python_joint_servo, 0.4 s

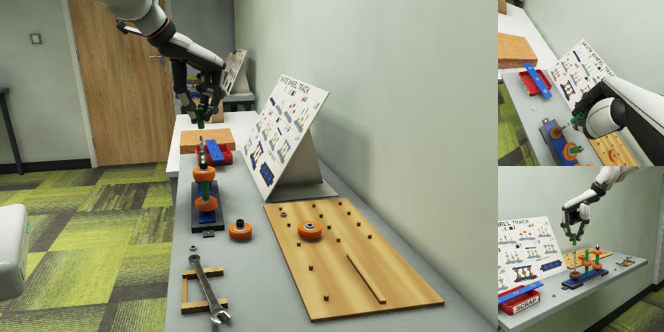R joints 3 -6 113 5 41 -34, 603 25 1015, 5 1 -100, 98 18 5, 3, tips 21 52 177, 35 77 179, 9 77 178, -14 61 79, -31 59 73. Torso joints 406. Base. Camera 313 -785 1192, 43 83 -35, 88 -47 -2
arm.servo_j([0.058, -0.108, 1.976, 0.086, 0.712, -0.590])
arm.gripper.move(0.003)
arm.move_thumb(0.021, 0.052, 0.177)
arm.move_index(0.035, 0.077, 0.179)
arm.move_middle(0.009, 0.077, 0.178)
arm.move_ring(-0.014, 0.061, 0.079)
arm.move_little(-0.031, 0.059, 0.073)
torso.move(0.406)
base.move(0.000, 0.000, 0.000)

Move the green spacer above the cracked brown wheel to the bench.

arm.servo_j([-0.006, -0.062, 1.967, -0.083, 0.641, -0.291])
arm.gripper.move(0.000)
arm.move_thumb(0.023, 0.062, 0.173)
arm.move_index(0.033, 0.069, 0.176)
arm.move_middle(0.008, 0.074, 0.176)
arm.move_little(-0.030, 0.059, 0.073)
